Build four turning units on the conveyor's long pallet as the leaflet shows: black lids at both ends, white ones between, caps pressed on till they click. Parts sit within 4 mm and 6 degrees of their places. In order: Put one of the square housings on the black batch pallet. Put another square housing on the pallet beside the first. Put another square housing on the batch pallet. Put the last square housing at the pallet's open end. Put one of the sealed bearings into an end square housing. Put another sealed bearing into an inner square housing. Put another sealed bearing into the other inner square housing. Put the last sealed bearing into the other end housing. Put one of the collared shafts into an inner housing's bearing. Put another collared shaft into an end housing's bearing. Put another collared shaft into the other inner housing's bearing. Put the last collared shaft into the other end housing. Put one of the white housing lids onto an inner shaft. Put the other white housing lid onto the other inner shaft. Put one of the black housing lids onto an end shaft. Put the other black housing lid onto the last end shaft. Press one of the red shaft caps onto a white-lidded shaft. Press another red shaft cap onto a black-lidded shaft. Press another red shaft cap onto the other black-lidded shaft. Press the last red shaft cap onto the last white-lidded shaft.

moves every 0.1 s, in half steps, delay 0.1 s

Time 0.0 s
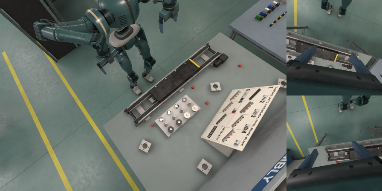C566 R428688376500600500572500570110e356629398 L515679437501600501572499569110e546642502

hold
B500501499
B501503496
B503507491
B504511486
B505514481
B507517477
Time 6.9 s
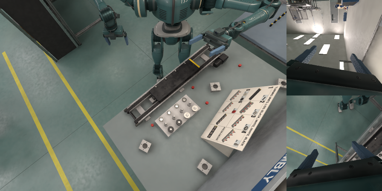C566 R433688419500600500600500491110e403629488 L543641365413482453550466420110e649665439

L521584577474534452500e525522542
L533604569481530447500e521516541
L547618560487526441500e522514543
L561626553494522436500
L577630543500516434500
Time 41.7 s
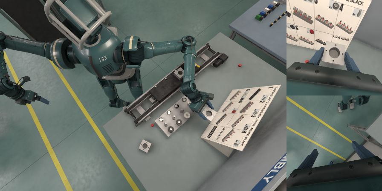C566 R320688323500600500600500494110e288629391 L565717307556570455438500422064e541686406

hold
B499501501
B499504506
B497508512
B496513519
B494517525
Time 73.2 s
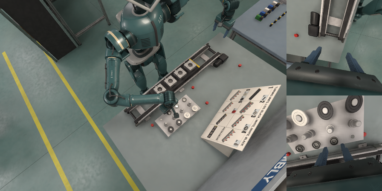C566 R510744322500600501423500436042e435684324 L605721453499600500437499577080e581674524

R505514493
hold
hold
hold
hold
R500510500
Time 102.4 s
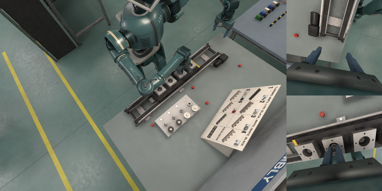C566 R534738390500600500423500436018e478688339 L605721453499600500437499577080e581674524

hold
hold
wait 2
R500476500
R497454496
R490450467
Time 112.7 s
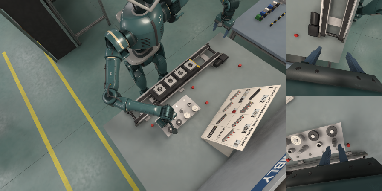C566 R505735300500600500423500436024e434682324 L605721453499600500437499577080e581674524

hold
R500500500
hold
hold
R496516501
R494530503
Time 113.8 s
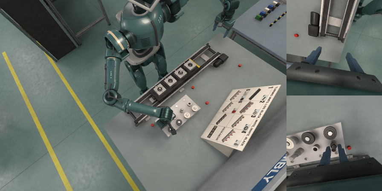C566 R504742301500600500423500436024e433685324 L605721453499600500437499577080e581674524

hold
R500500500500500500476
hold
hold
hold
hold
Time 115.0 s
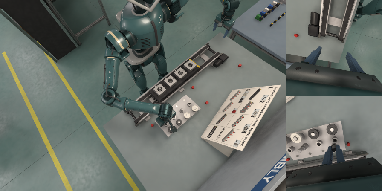C566 R505730306502600498423500436013e431680324 L605721453499600501437499577080e581674524

R512482600493500495500
R513498608493500493500
R513498608493500493500
R513498606493500493500
R513500606491500493500
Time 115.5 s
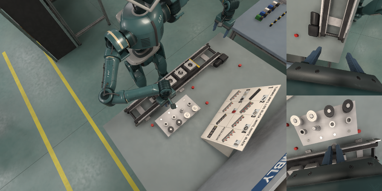C566 R508727334508599490423500436013e430680324 L605721453499600500437499577080e581674524

R513500606493500493500
R515500609493500493500
R515498611491500493500
R515500611491500493500
R516502599493500493500
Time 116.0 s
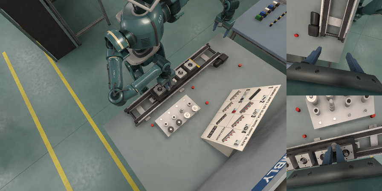C566 R512727363515597481423499436013e446682325 L605721453499600501437499577080e581674524

R514504582495500495500
R510510554
R506516529498500498500e529502510
R503512510e506500501
hold
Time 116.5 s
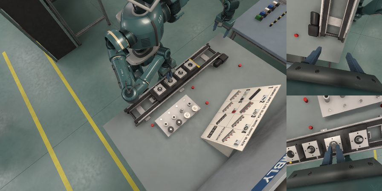C566 R515730376518596478423500437013e459684328 L605721453499600500437499577080e581674524

hold
hold
hold
R502520502
R503538504
R503534504
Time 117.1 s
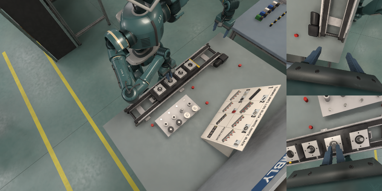C566 R515733376517596478423500437013e459686328 L605721453499600500437499577080e581674524

R502518500
R500508502
R498506504504500502500
R500506502513500510500
R504504497520500517500
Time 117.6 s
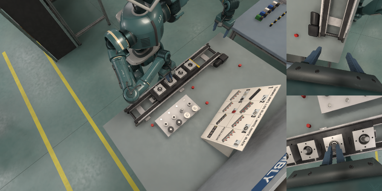C566 R515737377516597480423500436013e458688329 L605721453499600500437499577080e581674524

R507504495526500521500
R507506493526500521500
R504506497519500512500
R502504498509500505500
hold
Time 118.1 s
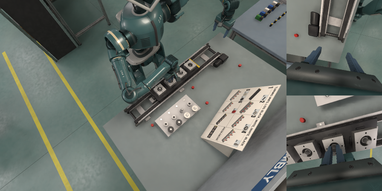C566 R516738375501600500423500437013e457689328 L605721453499600500437499577080e581674524

hold
hold
R502504502500500500514
R502504502500500500511
R500502500
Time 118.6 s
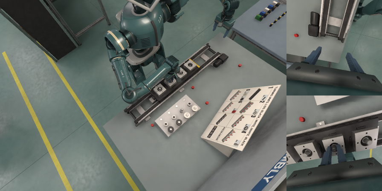C566 R516738376500600500423500437024e457689329 L605721453499600500437499577080e581674524

hold
hold
hold
R502478500
R505456495
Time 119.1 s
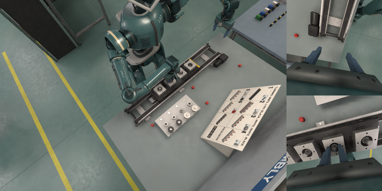C566 R516737375500600500423500437024e457689328 L605721453499600500437499577080e581674524

R512454467
R518464432
R523480408
R529494399
R531502395
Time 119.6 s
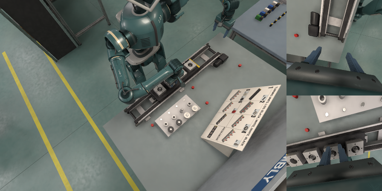C566 R522729357500600500423500437024e453683326 L605721453500600500437499577080e581674524

R531506393
R532504391
R531504395
R527516415
R522530432
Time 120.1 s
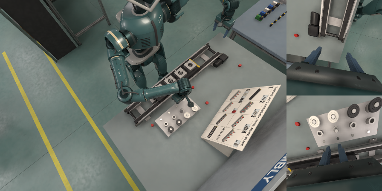C566 R529731330500600501423501437024e454682326 L605721453500600500437499577080e581674524

R516532454
R509522473
R503512490
R500504498
hold
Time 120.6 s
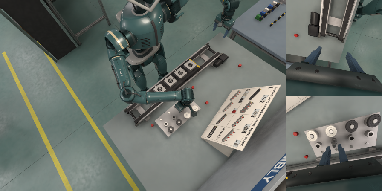C566 R532736323500600500423500437024e456683327 L605721453499600500437499577080e581674524

hold
hold
R500514500
R500528500
R500530500
R500524498
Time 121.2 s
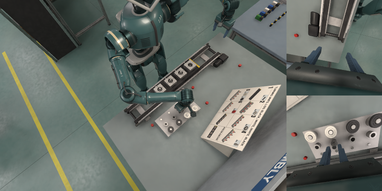C566 R532740323500600500423500437024e456685327 L605721453499600500437499577080e581674524

R500514498
hold
hold
hold
R500500500498500500476
hold
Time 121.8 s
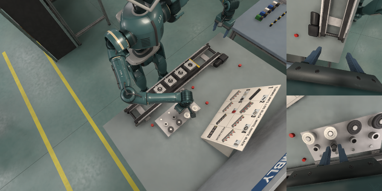C566 R532742323500600500423500437023e456686328 L605721453499600500437499577080e581674524

hold
hold
hold
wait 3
R500478500
R501454504
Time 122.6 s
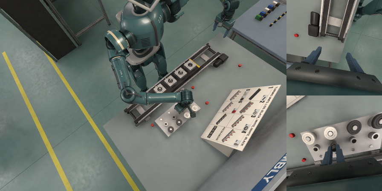C566 R532740323500600499423500437013e456685327 L605721453499600500437499577080e581674524

R505432521
R509428543498500498500
R517452571495500495500
R523484593493500495500
R525500604491498493500
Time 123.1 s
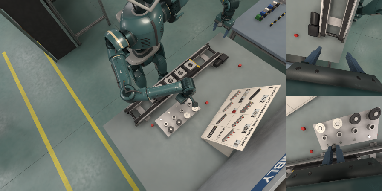C566 R535727337503600495423500437013e459680328 L605721453499600500437499577080e581674524

R525504606491500493500
R525502608493500493500
R525500606493500493500
R525500604493500493500
R526502602493500493500
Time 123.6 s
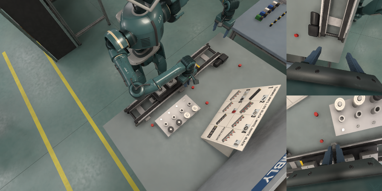C566 R542728365510599487423500437013e472682333 L605721453499600500437499577080e581674524

R525500604493500493500
R524498600493500493500
R522502601493498493500
R520506601493498493500
R519512589495500495500
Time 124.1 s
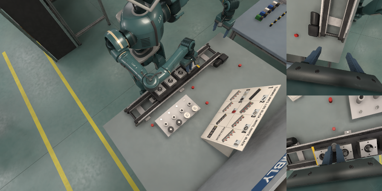C566 R548728393516597480423500436013e489682347 L605721453500600501437499577080e581674524

R519514575497500496500
R516512552498500498500
R510508531
R504504515
hold
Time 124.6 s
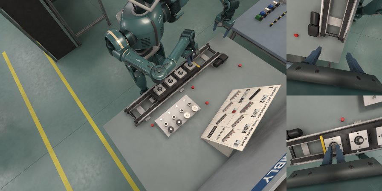C566 R552731405518596478423500436013e497683356 L605721453499600500437499577080e581674524

hold
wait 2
R502512502
R501522504
R501522504
R500516504
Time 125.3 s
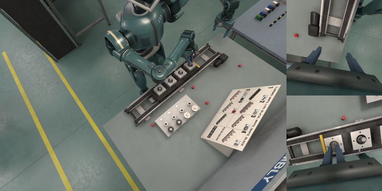C566 R552734406518596478423500436013e497685357 L605721453499600500437499577080e581674524

R498510504
R496506503502500502500
R498504500511500509500
R500504496520500517500
R503504494526500521500
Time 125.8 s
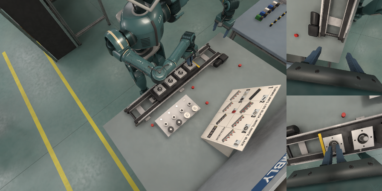C566 R552736406511598486423500436013e496687356 L605721453499600500437499577080e581674524

R505504495526500521500
R504506497518500514500
R502506496509500507500
hold
R500500500
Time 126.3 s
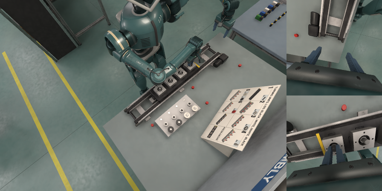C566 R552737405500600500423500436013e495689356 L605721453499600500437499577080e581674524

hold
hold
R500500500500500500515
R500500500500500500511
hold
hold
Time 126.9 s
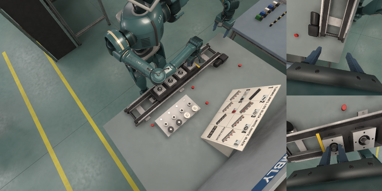C566 R552737405500600500423500436024e495689356 L605721453499600500437499577080e581674524

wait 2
R500478496500500500525
R501458488
R502458452
R502474418
R503486396
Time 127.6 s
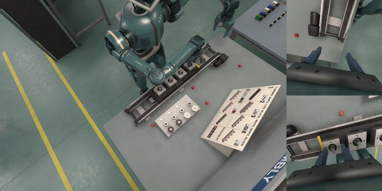C566 R553730396500600500423500436049e492685351 L605721453499600500437499577080e581674524

R502494389
R502498387
R502500389
R502500385
R502500387
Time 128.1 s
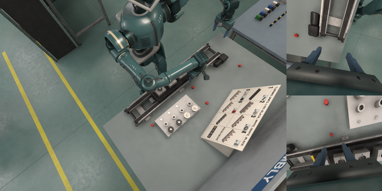C566 R553729366500600500423500436049e482683341 L605721453499600500437499577080e581674524

R504502390
R504504390
R502506387
R497510391
R495528413
